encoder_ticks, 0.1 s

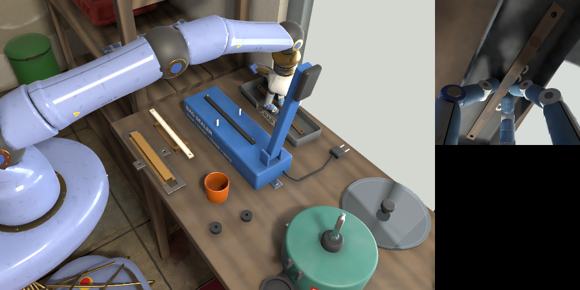R joints 6 73 11 38 -6 61 3, 747 -11 823, 16 9 -98, 99 -8 15, 12, tips 0 -20 147, 9 6 146, -9 6 146. Torso joints 518. Base. Camera 112 -604 1562, 39 56 -73, 82 -57 0
2121,2873,2173,2479,1984,2743,2077,12,0,-20,147,9,6,146,-9,6,146,518,0,0,2048

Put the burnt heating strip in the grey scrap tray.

2121,2874,2173,2476,1984,2745,2077,0,0,-17,146,9,4,145,-9,5,146,518,0,0,2048
